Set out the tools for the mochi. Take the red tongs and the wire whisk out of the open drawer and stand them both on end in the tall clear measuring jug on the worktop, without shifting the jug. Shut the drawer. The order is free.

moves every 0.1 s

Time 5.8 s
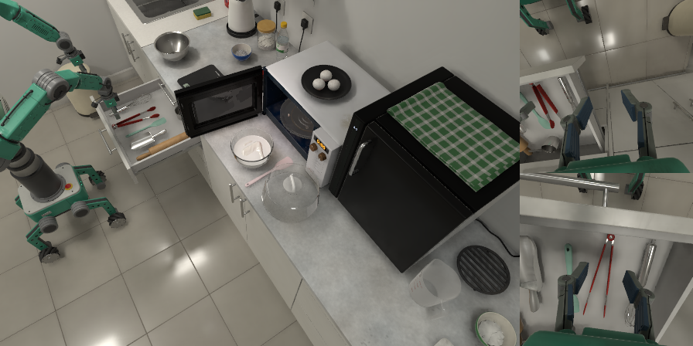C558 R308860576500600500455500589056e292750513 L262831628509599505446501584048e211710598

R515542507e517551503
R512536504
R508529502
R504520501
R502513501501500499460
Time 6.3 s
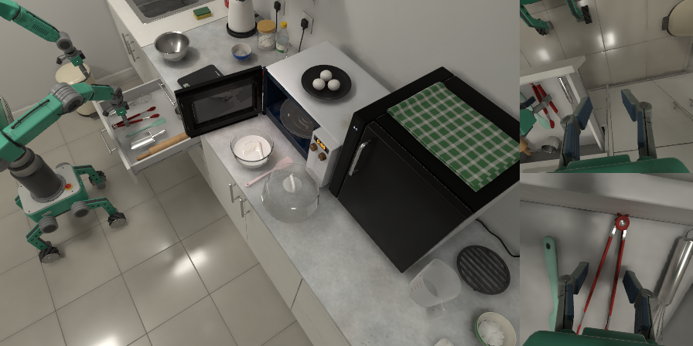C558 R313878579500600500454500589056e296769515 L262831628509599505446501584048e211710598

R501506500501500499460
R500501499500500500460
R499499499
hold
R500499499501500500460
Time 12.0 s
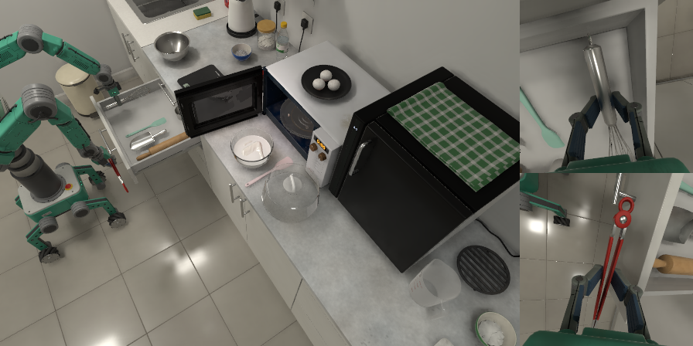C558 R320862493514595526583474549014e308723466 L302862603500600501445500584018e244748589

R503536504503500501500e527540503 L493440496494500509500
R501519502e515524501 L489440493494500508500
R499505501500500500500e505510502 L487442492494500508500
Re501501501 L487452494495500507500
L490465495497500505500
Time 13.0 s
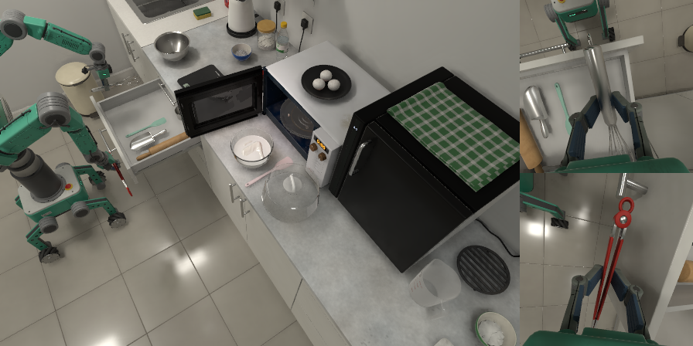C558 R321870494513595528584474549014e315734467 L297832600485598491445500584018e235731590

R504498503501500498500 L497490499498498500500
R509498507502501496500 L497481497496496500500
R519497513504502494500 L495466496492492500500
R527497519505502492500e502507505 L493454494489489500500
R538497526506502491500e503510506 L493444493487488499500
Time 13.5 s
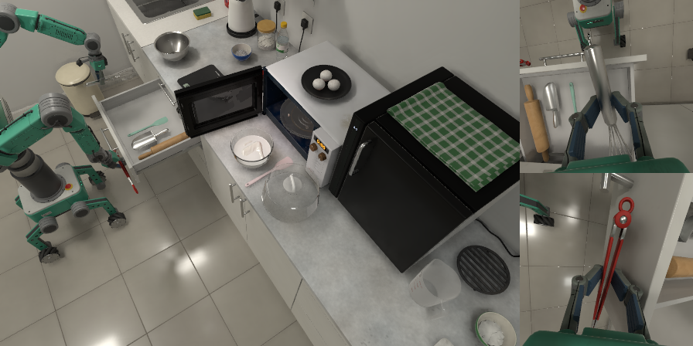C558 R329870500522592533582464545014e316736468 L295817597487597477435509576018e229725593

R549496532506502491500e504511506 L493442492487487500500
R552495534506502491500e505513507 L493442492486486500500
R552495533505502490500 L493445492486486500500
R551495533506502490500 L492452493485487500500
R551495533506502490500 L492459492485487500500
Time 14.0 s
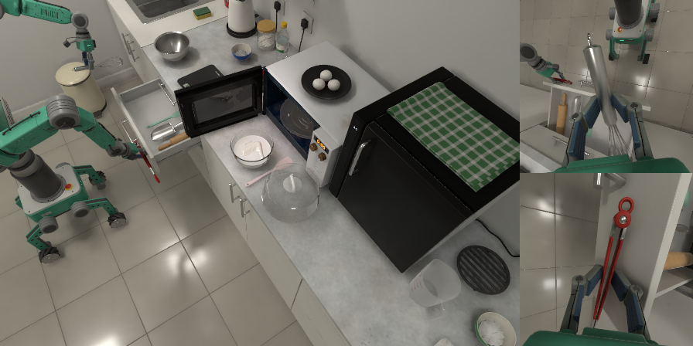C558 R354870516536584541577449538014e318743471 L292791593496588453420525554018e216714599

R551494533506502490500 L492466492486487500500
R551494533506502490500 L492469492486486500500
R550494533506502490500e506528511 L492471492486486500500
R550495533506502490500e505530512 L492472492486487500500
R549495533506502490500e505534513 L492471492486487500500
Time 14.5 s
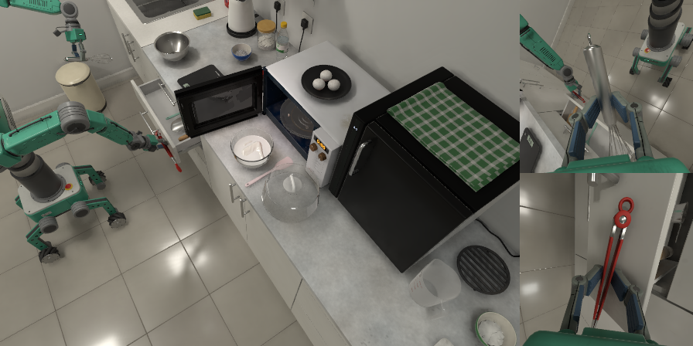C558 R380869532550573547569434530014e321755475 L288776589510574433410535526018e205709605

R548495532506501490500e504536513 L493471493486486499500
R545495530505501491500 L492471493486486499500
R542495527504501493500 L492471493486487500500
R535496523503501495500 L492471492486487500500
R529496519 L493472492487487500500
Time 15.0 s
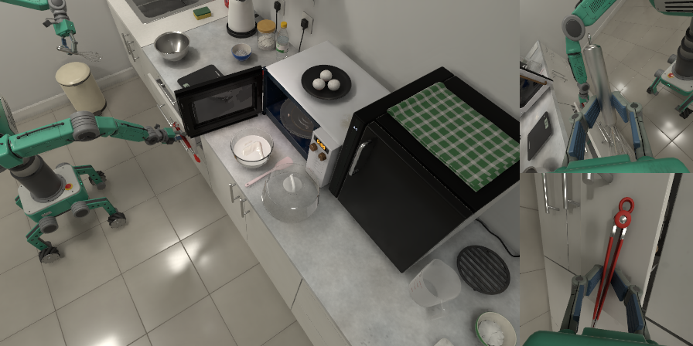C558 R402869546558563551561425524014e323772479 L285761585528556422407537494018e192705609

R522497514 L492471492486486499500
R517497511 L492471493486486499500
R512497509 L492471493486487500500
R510498507 L492471493487487500500
R506498504 L492471493487487500500
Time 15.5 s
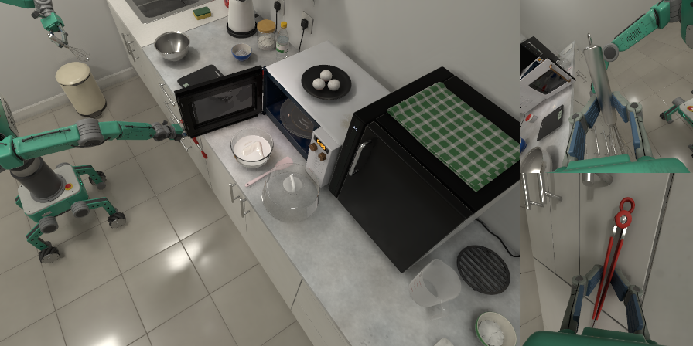C558 R410869551558563551561425523014e323784480 L282747581547537420413532463018e177701611

R502498501 L492471493486486499500
R493495497 L493471492486486499500
R484491493 L493471493486486500500
R472484488501500501500 L492471493487487500500e474502506
R465475485503499503500 L492471492487487499500e473508513
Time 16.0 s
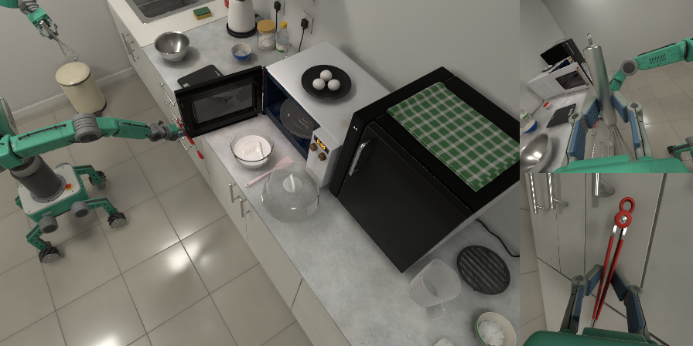C558 R403865548558563552562424522014e323775480 L279733578566518427425520437018e162700612

R464463487505498506500 L492471493486486499500e474512517
R466455491507497509500 L492472493486486500500e476514518
R467449495509496510500 L493472493487487500500e479516520
R466448495509495510500 L493474493488488500500e485518522
R467448495509495510500 L495480495491491499500e492516520
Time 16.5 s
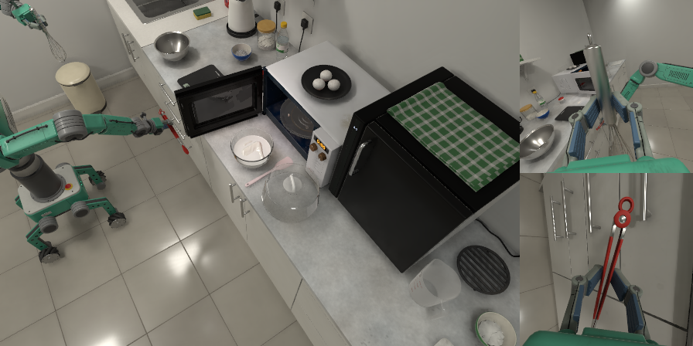C558 R386842544546562563571432516014e324751462 L276720575581503442442503419018e149707621

R467447494509495510500 L496487497494494499500e497513516
R467448494509495510500 L497493498497497500500e501508509
R467449494510496510500
R467448494510496510500
R467447494510496510500
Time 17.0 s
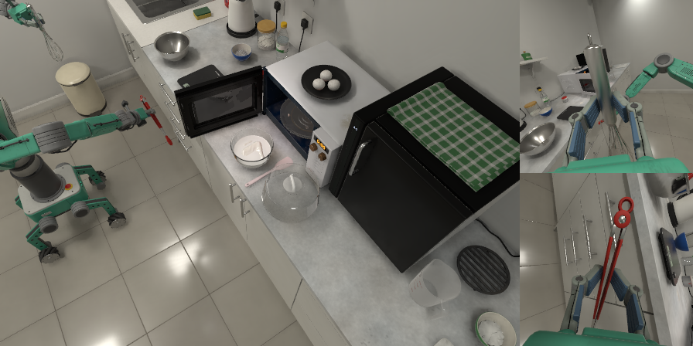C558 R371819541533558575580441510014e321739439 L275718574584501445445500416018e147711625

R466448496509495510500
R465449498509495510500
R463451500509496510500
R461451502509496510500
R461451503510496509500
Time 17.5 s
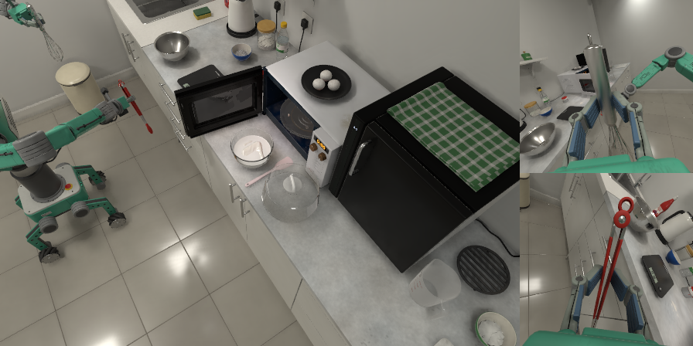C558 R351792541517548586589456507014e315734422 L275718574584501445445500416018e148711625

R461451503510495509500
R461452503509496510500
R461452503509496510500
R460452504510496509500e495503484
R460452503510496509500
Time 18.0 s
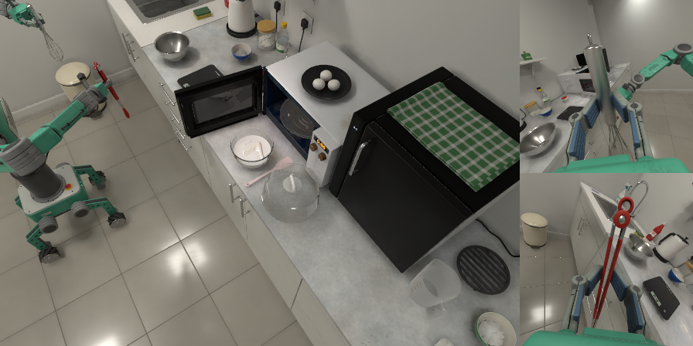C558 R332769543504535594595470507014e309732412 L275718574584501445445500416018e148711625

R461453502509496509500
R461452502509495509500
R461452503509495510500
R461452503510496510500
R461453503510496509500
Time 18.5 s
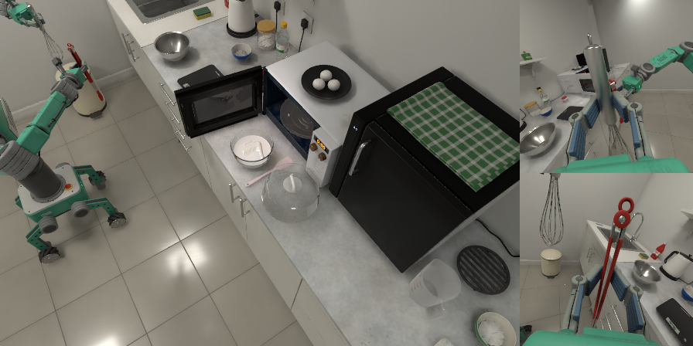C558 R315747544494520598598484510014e306730407 L275718574584501445445500416018e148711625

R461453502510496509500
R462452502509496509500
R463454502509496509500
R468462502508497508500
R477472501506498506500
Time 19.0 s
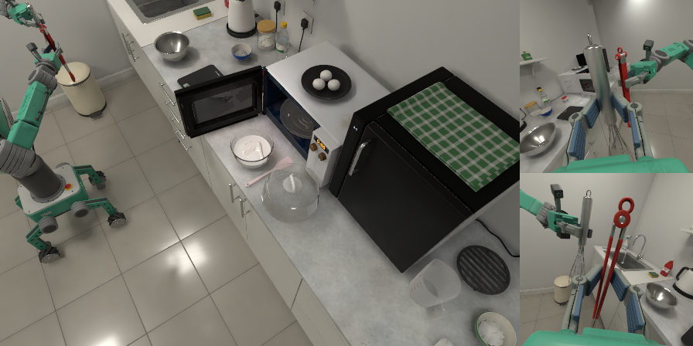C558 R295724546486502599599499514014e304728407 L275718574584501445445500416018e148711625

R488484500
hold
hold
R499499499501500500500
hold
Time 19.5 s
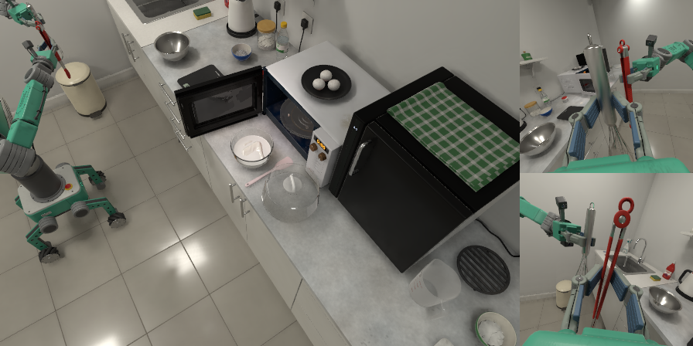C558 R293722546485500599599500515014e305728408 L275718574584501445445500416018e148711625

hold
R499498500
hold
hold
L499499499
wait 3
B501497500
B503489501
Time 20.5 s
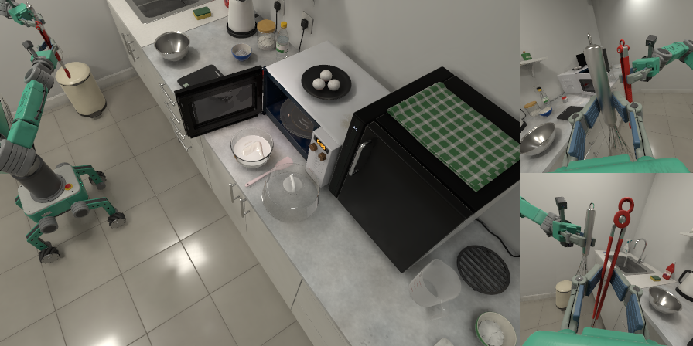C558 R293721546485500599599500515014e305728408 L275718574584501445445500416018e148711625

L500498498 B505478501
B508466502
B511455502
B514446503
B516440503
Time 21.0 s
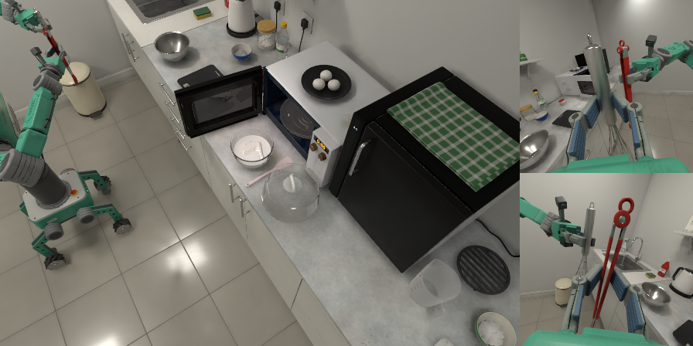C558 R307721534484500599599500516014e320730394 L288718562584501446446500416018e162710611

B517436504
B518434504
B518434504
B517436504
B515439503
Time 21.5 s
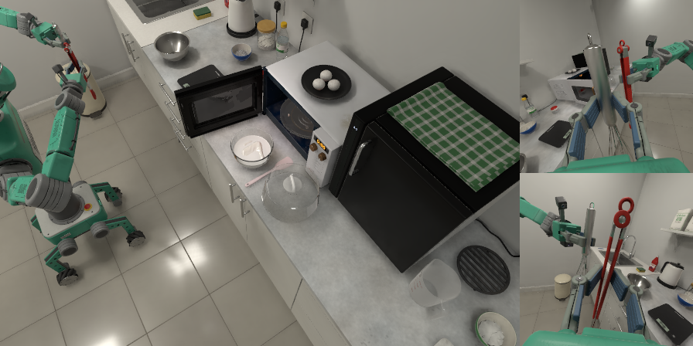C558 R333722512483500599599500517014e347728374 L314718539585501447447500415018e185711588

B514445503
B512453502
B510464502
L495499504 B507475501
B504487501
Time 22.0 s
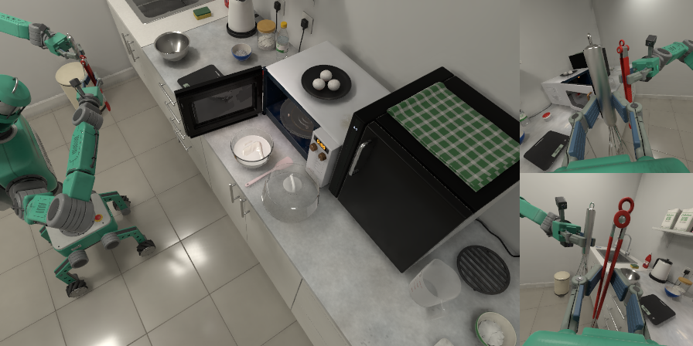C558 R350722496482499598598500518014e364728361 L331718523585501448448500415018e201711573

B501495500
B500496500
B501492500
B503487500
B504483500
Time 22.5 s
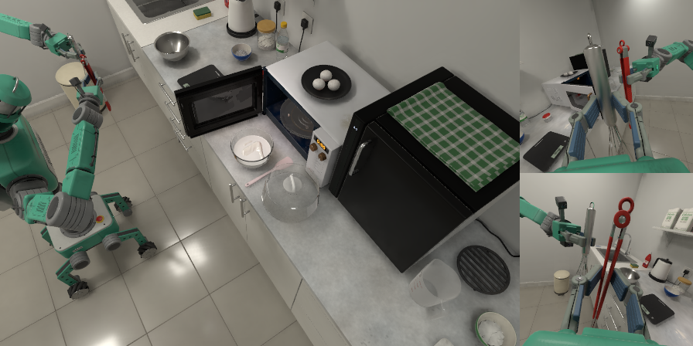C558 R350721496482500598598500518014e367728358 L331718524585500448448500415018e204711570

B505479501
B505475501
B506472500
B507469500
B509465500
